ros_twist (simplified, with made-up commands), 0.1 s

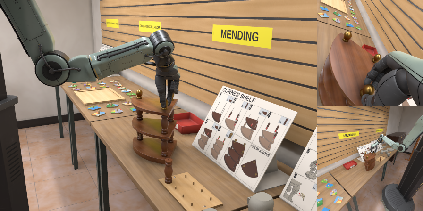R 371 -438 251, 0 -1 -100, 100 -9 0, 19, tips 19 37 148, 30 75 149, 8 75 149, -14 52 68. Base. Camera -750 -600 576, 95 16 -29, 16 -99 0

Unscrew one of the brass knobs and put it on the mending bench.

twist: {linear: {x: 0.000, y: -0.004, z: 0.000}, angular: {x: 0.03, y: 0.00, z: 0.70}}
gripper: {position: 0.004}
thumb: {thumb_x: 0.000, thumb_y: 0.000, thumb_z: 0.000}
index: {index_x: 0.000, index_y: 0.000, index_z: 0.000}
middle: {middle_x: 0.000, middle_y: 0.000, middle_z: 0.000}
ring: {ring_x: 0.000, ring_y: 0.000, ring_z: 0.000}
cmd_vel: {linear: {x: 0.000, y: 0.000}, angular: {z: 0.00}}
